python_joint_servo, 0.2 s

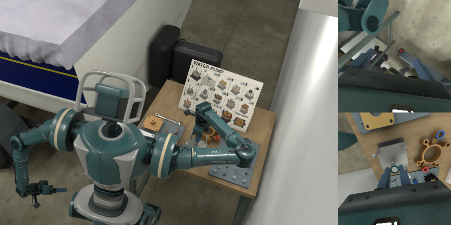R joints 82 72 -85 121 -94 89 -35, 377 -306 932, 0 -1 -100, 99 -11 0, 24. L joints 5 56 -119 62 -103 -66 -158, 82 390 557, 61 -46 -64, 18 87 -46, 110. Torso joints 386. Base. Camera -761 -391 2283, 67 15 -72, 27 -96 6
right.servo_j([1.425, 1.256, -1.481, 2.110, -1.639, 1.556, -0.611])
right.gripper.move(0.024)
left.servo_j([0.085, 0.981, -2.081, 1.076, -1.806, -1.156, -2.765])
left.gripper.move(0.110)
torso.move(0.386)
base.move(0.000, 0.000, 0.000)

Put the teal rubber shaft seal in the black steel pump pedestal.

right.servo_j([1.411, 1.244, -1.487, 2.119, -1.651, 1.540, -0.592])
right.gripper.move(0.023)
